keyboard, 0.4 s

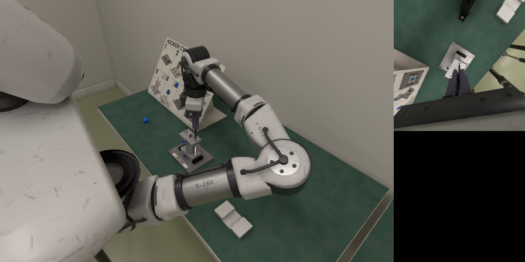R 1 488 591, 1 100 0, -12 0 -99, 4. Base. Camera 669, 1 66 75, 100 -1 0

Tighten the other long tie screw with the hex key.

> d1 f1 q44 x4
